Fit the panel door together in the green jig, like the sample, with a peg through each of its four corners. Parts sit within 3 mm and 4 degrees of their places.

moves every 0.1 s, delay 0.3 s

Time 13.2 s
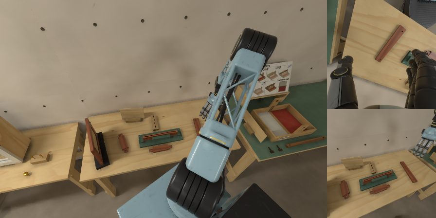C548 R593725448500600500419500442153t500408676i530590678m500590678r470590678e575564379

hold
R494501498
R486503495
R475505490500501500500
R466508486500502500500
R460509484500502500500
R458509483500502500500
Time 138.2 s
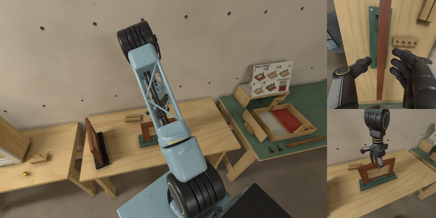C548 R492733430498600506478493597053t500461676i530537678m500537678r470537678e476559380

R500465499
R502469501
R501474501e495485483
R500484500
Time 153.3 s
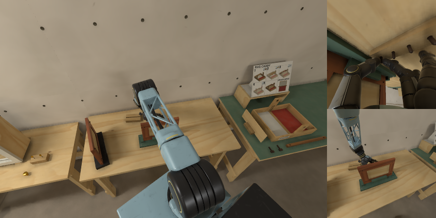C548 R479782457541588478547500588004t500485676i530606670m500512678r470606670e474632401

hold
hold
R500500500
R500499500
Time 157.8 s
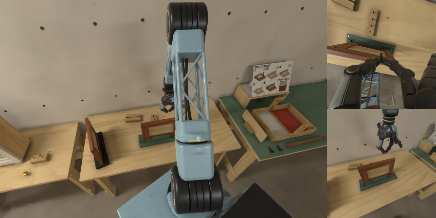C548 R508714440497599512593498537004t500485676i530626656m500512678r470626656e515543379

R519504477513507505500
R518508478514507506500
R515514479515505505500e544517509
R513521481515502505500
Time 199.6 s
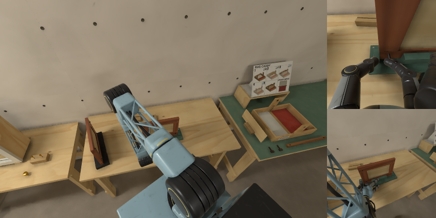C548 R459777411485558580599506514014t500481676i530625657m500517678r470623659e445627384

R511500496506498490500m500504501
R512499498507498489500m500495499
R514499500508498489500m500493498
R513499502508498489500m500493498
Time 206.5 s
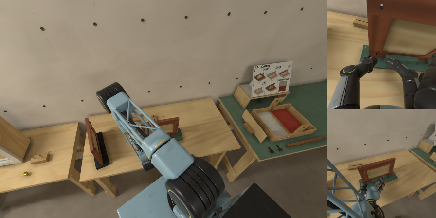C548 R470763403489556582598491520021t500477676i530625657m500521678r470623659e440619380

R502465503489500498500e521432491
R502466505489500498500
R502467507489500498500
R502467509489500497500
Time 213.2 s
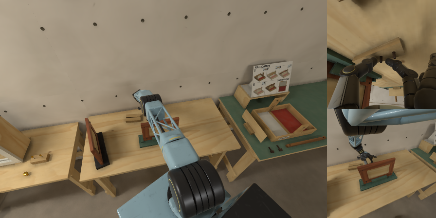C548 R475782476543588482540500592020t500477676i530625657m500520678r470623659e480656400

Rt500505500m500494500
Rt500506500m500494500
Rt500503499m500496498r500502498
Rt500506497i500495504m500490495r500499500
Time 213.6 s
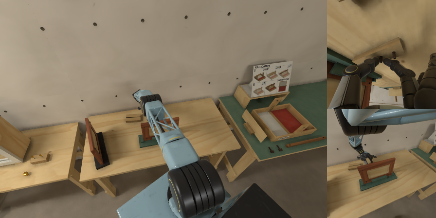C548 R475782476543588482540500592008t500483676i530625657m500514678r470622659e481656400

Rt500509495i500493506m500485492r500495504
Rt500506497i500493506m500489495r500492506
Rt500503498i500492506m500494497r500494504
Ri500492506
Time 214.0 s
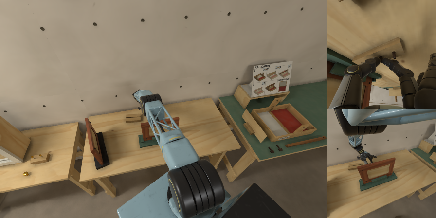C548 R475782476543588482540500592004t500485676i530624657m500512679r470621660e480656400

Ri500492506
Ri500492505
Rt500504499i500493505m500494498
hold
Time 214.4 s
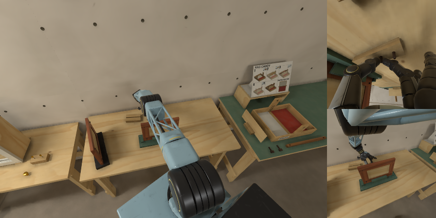C548 R475782476543588482540500592004t500485676i530614665m500512678r470607671e480656399

Ri500495502
Ri500499500
hold
Ri500499500
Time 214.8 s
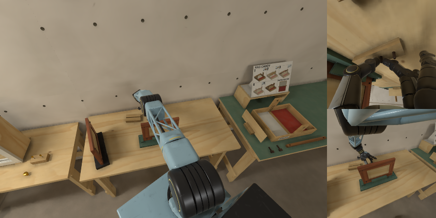C548 R475782476543588482540500592004t500485676i530607671m500512678r470606671e480656399

Ri500506496r500503498
hold
hold
Ri500506496r500503498
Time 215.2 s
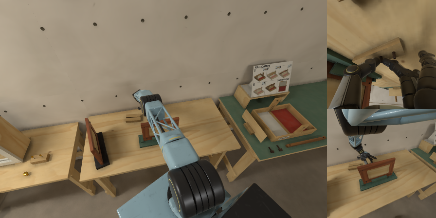C548 R475782476543588482540500592004t500485676i530604672m500512678r470606671e480656399

Ri500506496
Ri500506496
Ri500506496
hold
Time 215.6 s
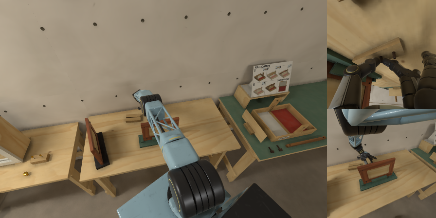C548 R475782476543588482540500592004t500485676i530611667m500512678r470606672e480656399

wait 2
R500498500
R501497500
R500495499
R500494499
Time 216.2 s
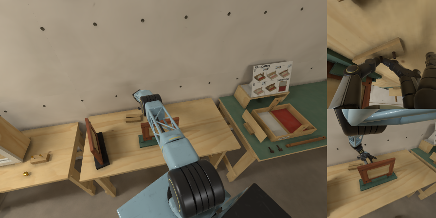C548 R475782476543588482540500592004t500485676i530618662m500512678r470606672e480656399

R500493499
R500492499
R500490500
R500490500
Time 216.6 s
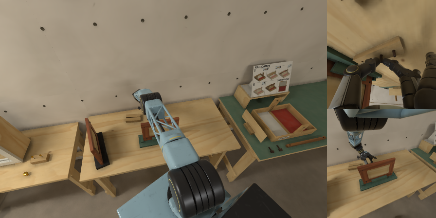C548 R475780476543588482540500592004t500485676i530618662m500512678r470606672e480653400

R500491500
R501492500
R501493500
R500494500
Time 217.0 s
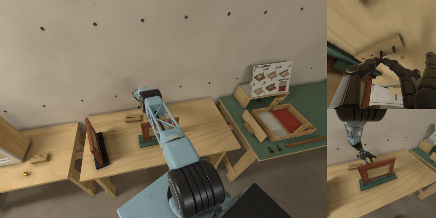C548 R475777476543588482540499592004t500485676i530618662m500512678r470606672e480647401

hold
hold
hold
R500491499
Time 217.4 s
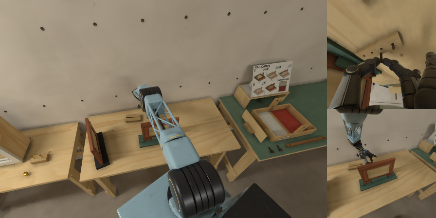C548 R476774476543588482540500592004t500485676i530618662m500512678r470606672e480644402

R500481497
R500469494500502501500
R501463490500503501500
R501458488501506502500
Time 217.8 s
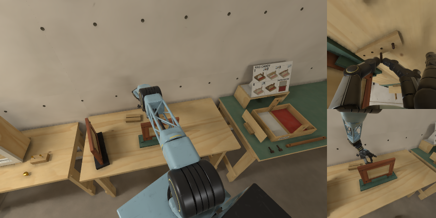C548 R476773475543588482540500592004t500485676i530618662m500512678r470606672e480642402

R500459487502509503500e512444501
R500459486502510504500
R500460485501510504500
R498461484502510504500
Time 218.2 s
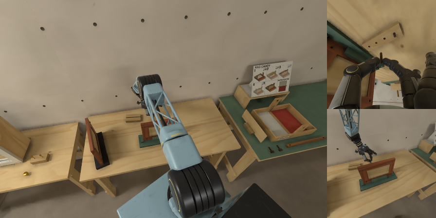C548 R475759472541589481543499590004t500485676i530618662m500512678r470606672e480622403

R497464482502511505500
R498467482504512506500
R499469482505513506500
R498470481506514506500
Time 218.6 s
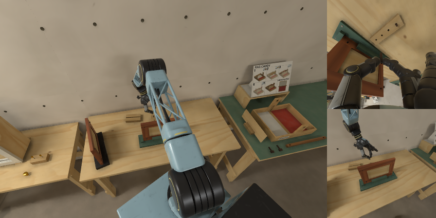C548 R475743466533592480555499583004t500485676i530618662m500512678r470606672e485600402

R498472480506514507500e517456485
R499474479506513507500
R501475479506513507500
R499475479507513506500
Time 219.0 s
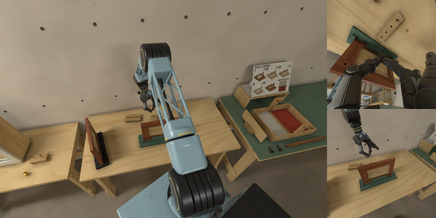C548 R474730458522596482569498572004t500485676i530618662m500512678r470606672e490580397

R499477477507513506500
R498482475508512506500
R499487473510510506500
R497492470512508506500
